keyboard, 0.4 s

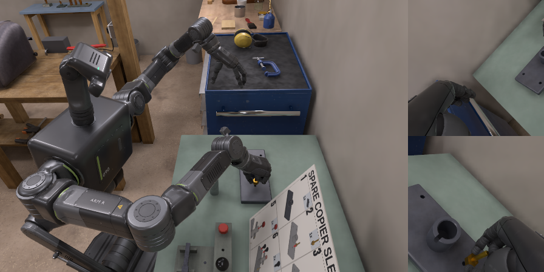R 135 745 654, 0 100 5, 98 -1 19, 7, tips 16 32 124, 16 63 125, 7 45 63, -10 43 55, -22 42 50. L 61 558 996, 0 100 0, -95 0 31, 96, tips 15 12 123, 21 -106 124, 4 -106 125, -13 -107 122, -28 -104 102. Base. Camera 1617, -4 64 77, 100 6 0

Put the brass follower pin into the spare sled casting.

R> f9 w2 x7
